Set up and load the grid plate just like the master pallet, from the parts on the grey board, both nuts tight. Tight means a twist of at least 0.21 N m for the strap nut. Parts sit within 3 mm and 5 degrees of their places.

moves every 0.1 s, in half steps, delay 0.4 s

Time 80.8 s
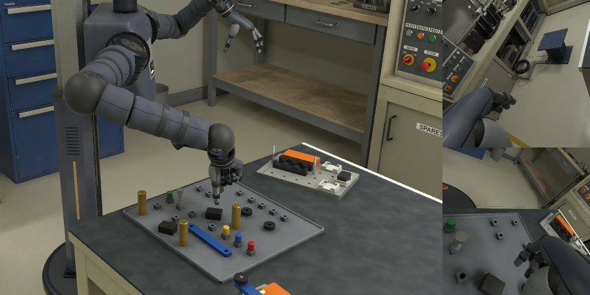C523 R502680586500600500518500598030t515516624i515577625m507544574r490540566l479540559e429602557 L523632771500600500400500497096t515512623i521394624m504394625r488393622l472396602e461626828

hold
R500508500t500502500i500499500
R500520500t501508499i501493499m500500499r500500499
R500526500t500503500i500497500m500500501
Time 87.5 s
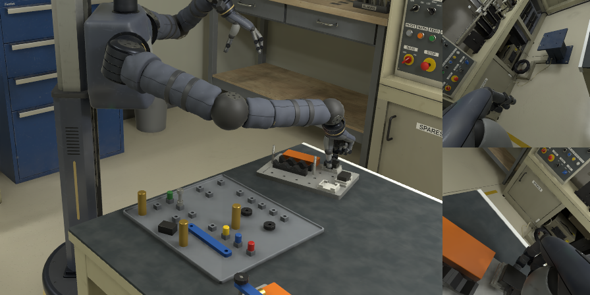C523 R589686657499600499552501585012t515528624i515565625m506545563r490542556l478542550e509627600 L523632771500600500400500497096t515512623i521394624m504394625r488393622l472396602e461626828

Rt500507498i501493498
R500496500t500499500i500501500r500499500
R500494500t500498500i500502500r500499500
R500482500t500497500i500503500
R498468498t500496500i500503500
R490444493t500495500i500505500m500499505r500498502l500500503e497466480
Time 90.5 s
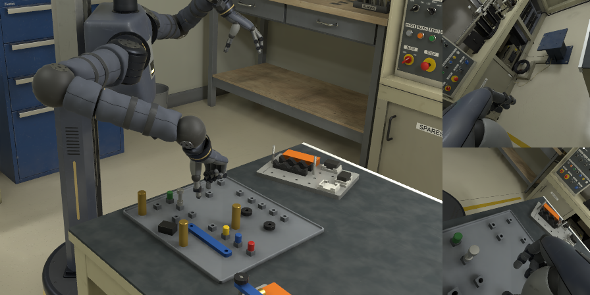C523 R492673581501600500542499591023t515520624i515573625m507543574r490540566l479539559e410600562 L523632771500600500400500497096t515512623i521394624m504394625r488393622l472396602e461626828

R487530489
R496518498
R500506500498500500500
hold
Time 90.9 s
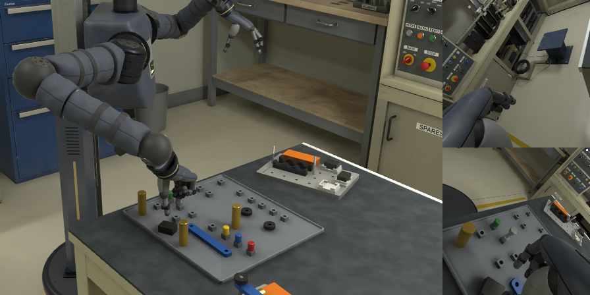C523 R475678568500600501541499591023t515520624i515573625m507543574r490540566l479539559e401598566 L523632771500600500400500497096t515512623i521394624m504394625r488393622l472396602e461626828

hold
R500508500500498500500
R500520500
R502526500500498500500
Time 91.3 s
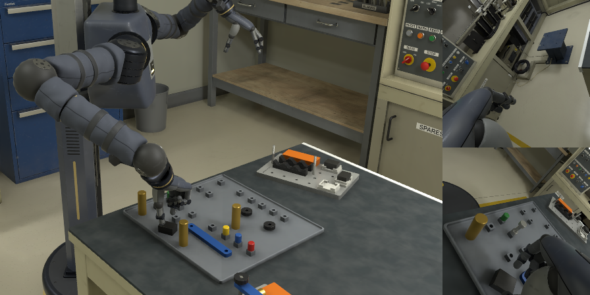C523 R473683567500600500541500591023t515520624i515573625m507543574r490540566l479539559e401599566 L523632771500600500400500497096t515512623i521394624m504394625r488393622l472396602e461626828

R502528500
R500524500
R498516500
R500506500
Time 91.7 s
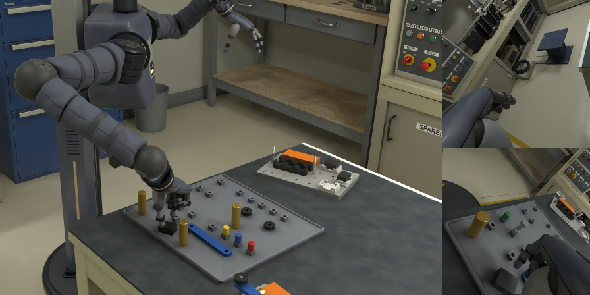C523 R473685567500600500540500592023t515520624i515573625m507543574r490540566l479539559e402600565 L523632771500600500400500497096t515512623i521394624m504394625r488393622l472396602e461626828

hold
hold
Rt500504500i500495500
hold
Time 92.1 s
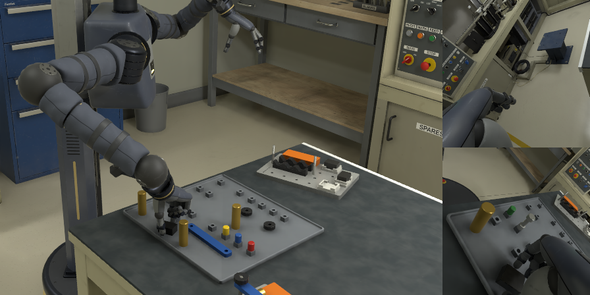C523 R473690567500600500539500592023t515520624i515573625m507543574r490540566l479539559e404601564 L523632771500600500400500497096t515512623i521394624m504394625r488393622l472396602e461626828

Rt500504500i500494500
Rt500504500i500494500
Ri500494500
Rt500504500i500499500
Rt500504499i501494498
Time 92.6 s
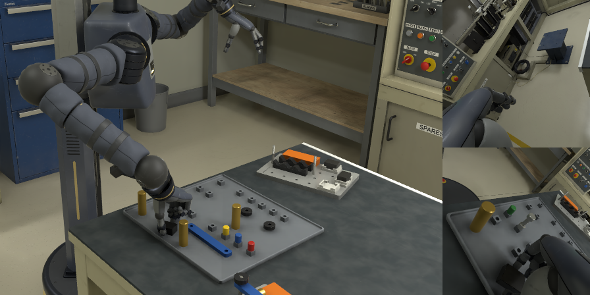C523 R473690567500600500539500592019t515523624i515570626m507543574r490540566l479539559e404601564 L523632771500600500400500497096t515512623i521394624m504394625r488393622l472396602e461626828

Rt500512497i502486496m500500498r500500498l500501498
Rt502520494i504478492m500500497r500500497l501500497
R500500500t502522493i504477492m500500497r500500497l501500497
R500498500t502522493m500500497r500500497l501501497
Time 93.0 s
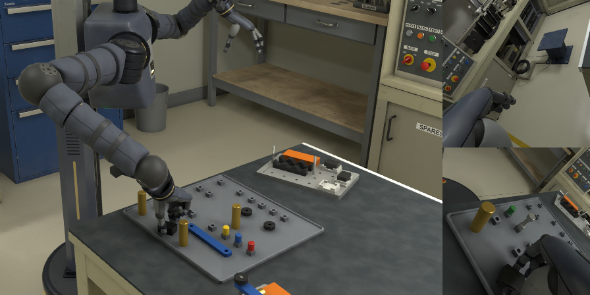C523 R473690567500600500539500592014t515526624i515566626m507543574r490540566l479539559e404601564 L523632771500600500400500497096t515512623i521394624m504394625r488393622l472396602e461626828

R500484500m500500497r500500497l500500498
R504468504m500500497r500500497l500500498
R525458515m500500497r500500497l500500498
R552454527
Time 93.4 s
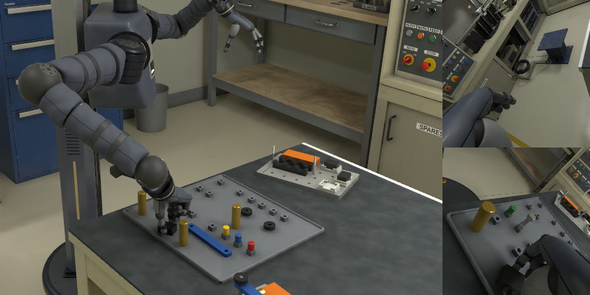C523 R473690567500600500539500592012t515527624i516564625m507544571r490540563l479539556e404601564 L523632771500600500400500497096t515512623i521394624m504394625r488393622l472396602e461626828

R581464541502502498500m500500497r500501498l500501498
R599480552502504496500
R605490556502504496500
R607492556502504496500t503522493m500501498r499501499l500501499
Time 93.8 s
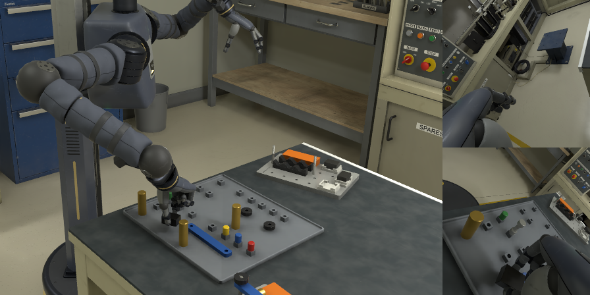C523 R477683569500600500539500592012t515527624i516564625m507544567r490540559l479540553e403600565 L523632771500600500400500497096t515512623i521394624m504394625r488393622l472396602e461626828

R607492556504504494500
R605492556504504494500
R605494556504506492500r500501499
R605494556504506492500
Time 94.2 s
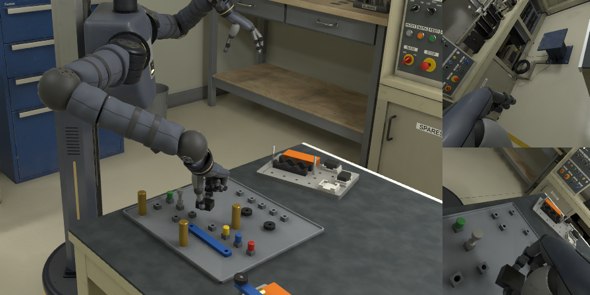C523 R499679581502600501541498591012t515527624i516564625m507544564r491541558l479541552e416602560 L523632771500600500400500497096t515512623i521394624m504394625r488393622l472396602e461626828

R605492556504506492500
R607492554503506490500
R607494554504506492500
R605494556504506492500e597518520
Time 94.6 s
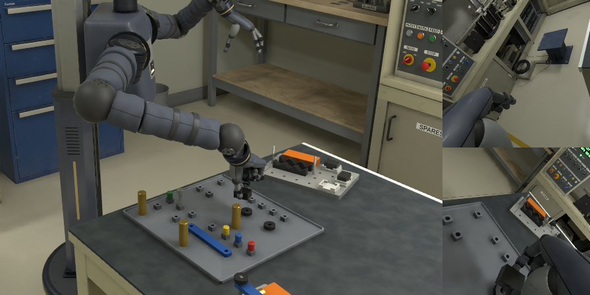C523 R523678594507600504545494589012t516527624i516564625m507545563r490542557l478541551e435607556 L523632771500600500400500497096t515512623i521394624m504394625r488393622l472396602e461626828

R605492556502506492500e598514528
R607490554502504494500e594510535
R603494554502502496500
R599498550500504496500
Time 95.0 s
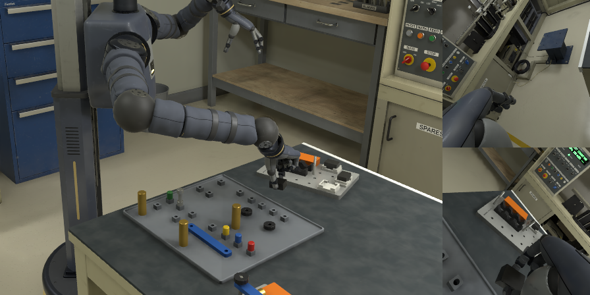C523 R547676607512599507548488587012t516527624i516564625m507545563r490542556l478541551e456612558 L523632771500600500400500497096t515512623i521394624m504394625r488393622l472396602e461626828

R583510541500502496500
R562522530500502496500
R535528516
R514526503
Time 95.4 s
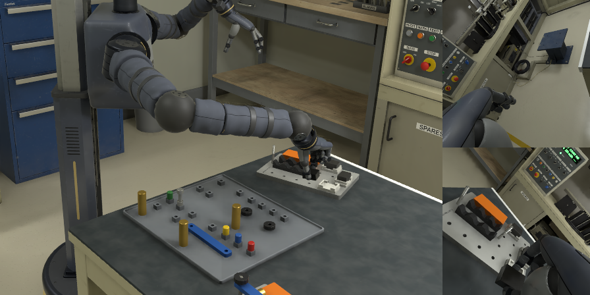C523 R570675620515599508550486585012t516527624i516564625m507545563r490542556l478541551e478615567 L523632771500600500400500497096t515512623i521394624m504394625r488393622l472396602e461626828

R502516498
hold
hold
hold
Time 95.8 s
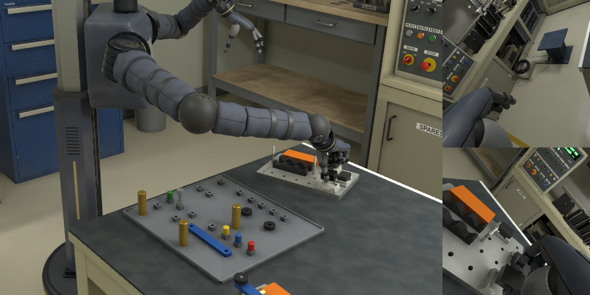C523 R582680626516598508551485585012t516527624i516564625m507545563r490542556l478541551e490620576 L523632771500600500400500497096t515512623i521394624m504394625r488393622l472396602e461626828

R502504500498500498500
R502508500
R502508500498502498500
R500508500t504522493r500501499
R496504500
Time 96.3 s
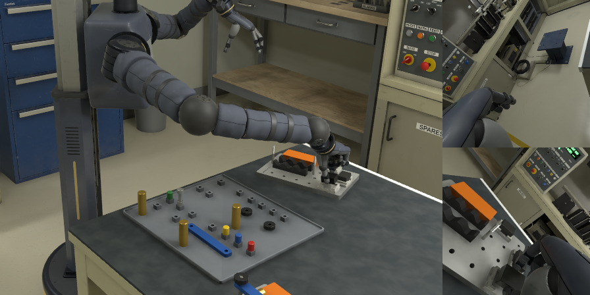C523 R582682626517598507551485585012t516527624i516564625m507545563r490542556l478541551e491621576 L523632771500600500400500497096t515512623i521394624m504394625r488393622l472396602e461626828

R494500498500500502500
R498500500496500508500
R502502502491500517500e525482519
R504502504489500523500
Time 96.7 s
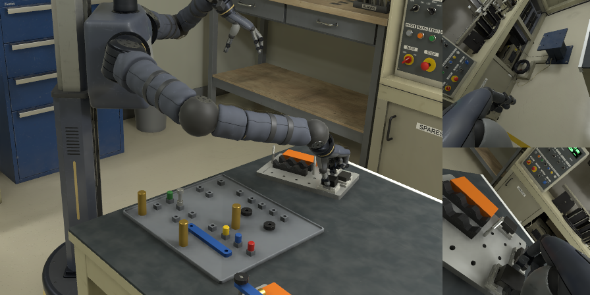C523 R582684626518598506551485585012t517527624i516564625m507545563r490543556l478541551e491621577 L523632771500600500400500497096t515512623i521394624m504394625r488393622l472396602e461626828

R506502504491500523500
R504504502495500514500
R502506500
R500504500
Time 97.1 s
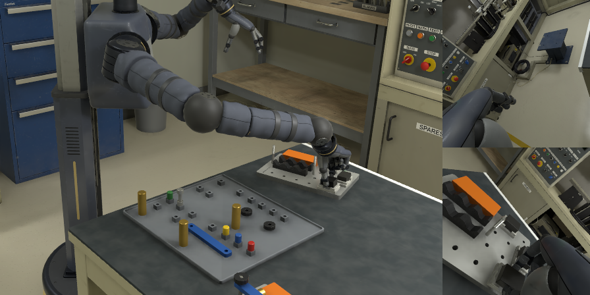C523 R582684626510600502552493585012t517527624i516564625m507545563r490543556l478541551e493620578 L523632771500600500400500497096t515512623i521394624m504394625r488393622l472396602e461626828

R500500500
hold
hold
Rt501513497i501488497
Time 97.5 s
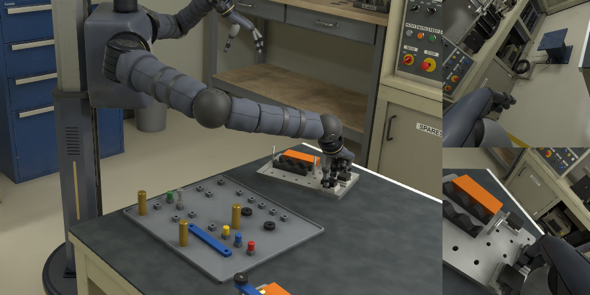C523 R583686626501600499552501585012t517527624i516564625m507545563r490543556l478541551e498619583 L523632771500600500400500497096t515512623i521394624m504394625r488393622l472396602e461626828

R500498500t500501500i500499500
R500496500t500499500i500501500
R500494500t500498500i500502500
R500484500t500497500i500503500
R496470496t500496500i500505500m500499502r500499502l500499501
R481460475t499497500m500499506r500498504l500499503
R463458450500498500500t499499500m500498507r500499503
